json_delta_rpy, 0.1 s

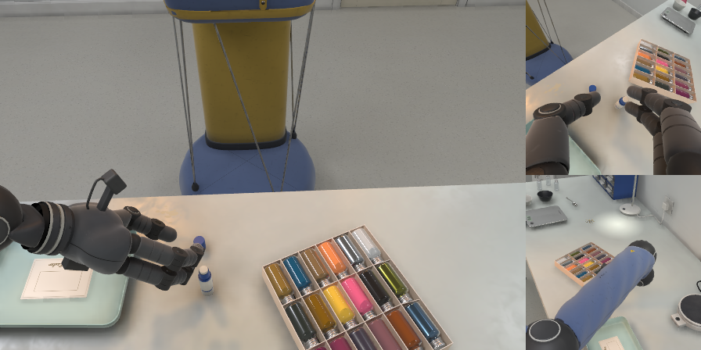R 835 -112 109, -30 63 -72, 80 58 18, 42, tips 0 -33 176, 15 32 177, -15 31 178. Camera 1191 -4 666, -66 4 -75, 5 100 0

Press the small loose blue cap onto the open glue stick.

{"arm": {"position": {"x": -6.6, "y": 1.7, "z": 1.2}, "rotation": {"roll": -3.1, "pitch": -2.1, "yaw": 1.6}, "grip": 0.27}}
